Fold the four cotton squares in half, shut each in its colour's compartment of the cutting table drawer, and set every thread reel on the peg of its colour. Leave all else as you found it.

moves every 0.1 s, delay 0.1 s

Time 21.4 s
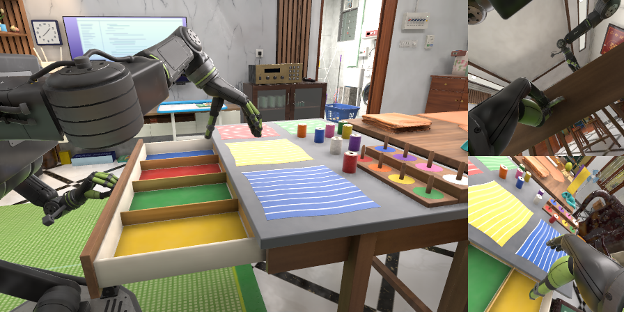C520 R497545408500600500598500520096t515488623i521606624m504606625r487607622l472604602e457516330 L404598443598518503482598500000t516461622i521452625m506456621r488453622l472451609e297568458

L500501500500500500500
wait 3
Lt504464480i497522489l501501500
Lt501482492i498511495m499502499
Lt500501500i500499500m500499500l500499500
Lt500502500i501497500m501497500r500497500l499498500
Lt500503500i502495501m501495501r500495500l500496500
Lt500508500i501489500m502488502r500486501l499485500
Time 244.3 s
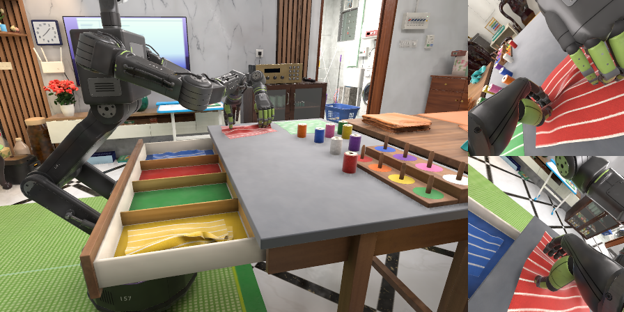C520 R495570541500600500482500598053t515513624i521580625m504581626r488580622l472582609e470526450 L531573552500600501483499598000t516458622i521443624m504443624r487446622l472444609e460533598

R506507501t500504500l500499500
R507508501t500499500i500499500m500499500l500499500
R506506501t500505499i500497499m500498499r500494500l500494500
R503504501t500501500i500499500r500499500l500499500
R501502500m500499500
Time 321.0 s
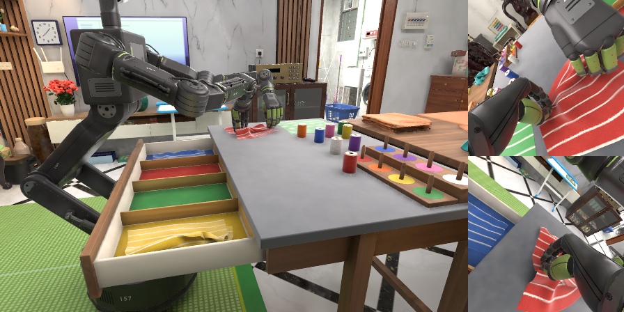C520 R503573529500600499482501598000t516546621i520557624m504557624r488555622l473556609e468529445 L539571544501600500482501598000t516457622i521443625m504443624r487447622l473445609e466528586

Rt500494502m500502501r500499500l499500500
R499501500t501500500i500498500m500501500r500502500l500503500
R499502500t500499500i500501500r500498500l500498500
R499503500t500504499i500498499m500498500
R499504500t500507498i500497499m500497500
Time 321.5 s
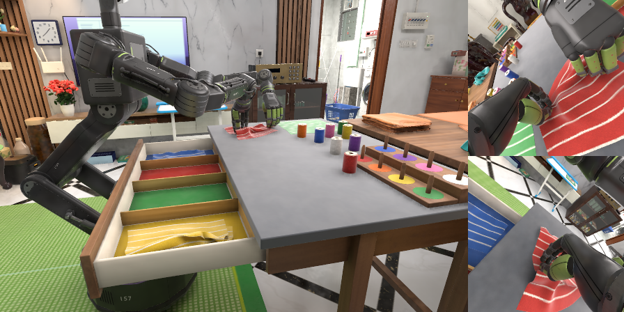C520 R503574529500600499483501598000t516542623i521557625m504558624r488555622l472557609e468529445 L539571544501600500482501598000t516457622i521443625m504443624r487447622l473445609e466528586

Rt501509497i500495498m500497499
R499503500m500498499
Rt500491503i500500501m500501501r500503500l500504500
Ri500499501
Rt500491503i500500501
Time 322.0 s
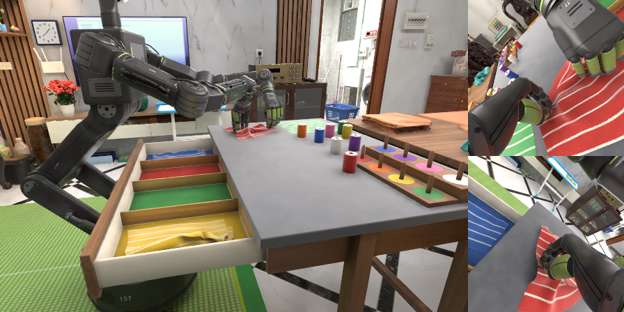C520 R503575529500600499483501598000t515543623i521556625m504556625r488555622l472557609e468530445 L539571544501600500482501598000t516457622i521443625m504443624r487447622l473445609e466528586

Rt500493501
Rt499494501
Rt499494501
hold
hold
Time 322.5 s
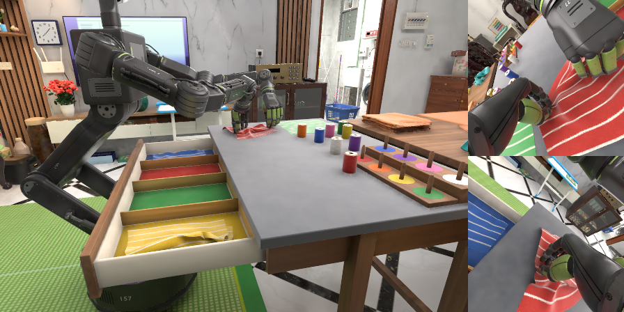C520 R503575529500600499482501598004t515537624i521556625m504556625r488557622l472559609e468529446 L539571544501600500482501598000t516457622i521443625m504443624r487447622l473445609e466528586

L499499499
Rt500496501 L499496499
L499494498
L499492498
L499490497
Rt499496501 L499489497
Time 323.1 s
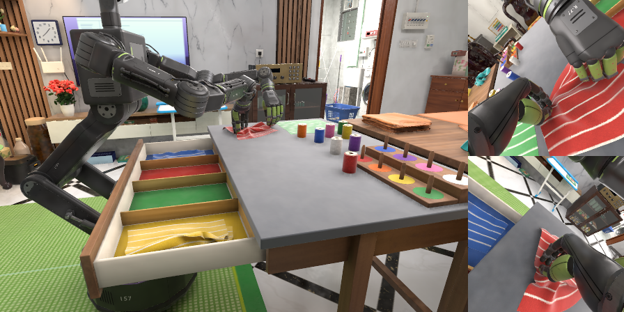C520 R503575529500600499483501598004t515537624i521556625m504556625r488557622l472559609e468529446 L539567543501600500482501598000t516457622i521443625m504443624r487447622l473445609e466527586

L499488496
L500488496
L500488496
L499487496
L499487496
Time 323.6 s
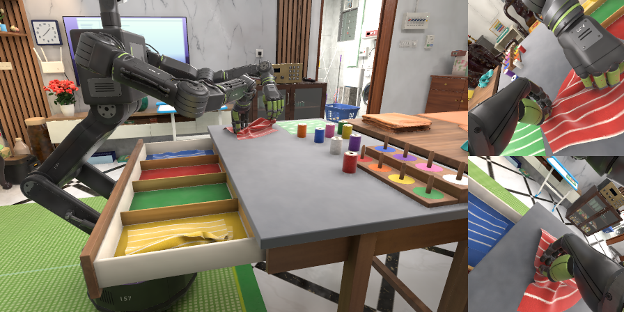C520 R503575529500600499483501598004t515537624i521556625m504556625r488557622l472559609e468529446 L539560541501600500482501598000t516457622i521443625m504443624r487447622l473445609e467524586

L500488497
L500489498500501501500
L499490498
L499492498
L499494498
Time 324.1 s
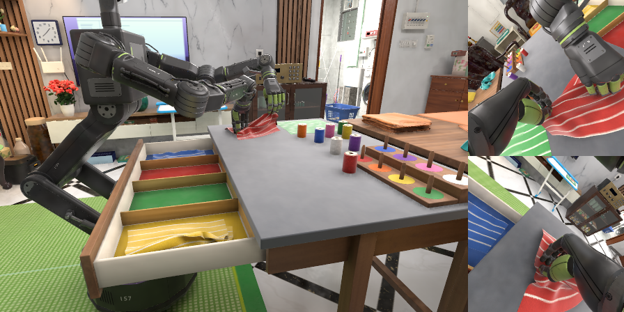C520 R503575529500600499483501598004t515537624i521556625m504556625r488556622l472559609e468529446 L540555540500600500483500598000t516457622i521443625m504443624r487447622l473445609e469521585

hold
Rr500501500
Rt500497501
hold
L499499500
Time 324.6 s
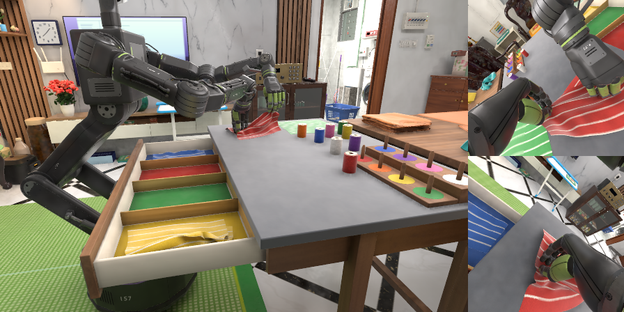C520 R503575529500600499483501598005t515537625i521556625m504556625r488556621l472559609e468529446 L540554539500600500483500598000t516457622i521443625m504443624r487447622l473445609e469520584

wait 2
Rt500498501
Rt500497501i500501500m500501500r499502500
R499500499
R499499499r500503501
R499496499t500496500i500502500m500502500r500504501l500502500
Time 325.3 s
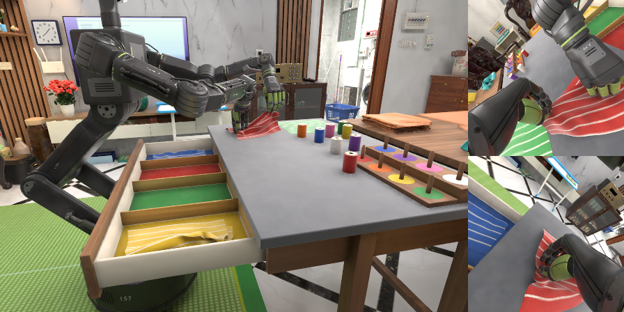C520 R503574529500600498483501598007t514535625i521557625m504557625r487558621l472559609e468529445 L540554540500600500483500598000t516457622i521443625m504443624r487447622l473445609e469520584

R499492499501499500500t501498500i500501500m500501500r500502501l500501500
R499488499t501491499i500509500m500509500r500508500l500508500
R499486500501500500500t500496499i500506500m500505500r500504500l500506500
R499487501t500491499i500512500m500511500r500510499l500509500
R499488501t500491500i500512500m500511500r500511500l500511500
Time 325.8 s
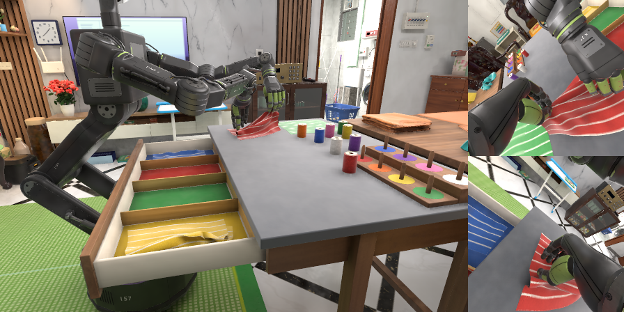C520 R503568529500600500482500598022t515528624i521565625m504565625r487566622l472567609e469527444 L540553540500600500483500598000t516457622i521443625m504443624r487447622l473445609e469520584

R500490501t500490500i500511500m500511500r500511500l500512500
R500492500t500488500i500512500m500513500r500510501l500513501
R500494500m500508500r500508500l500509500
R499496500t500486500i500513500m500514500r500514500l501511499
R499498500
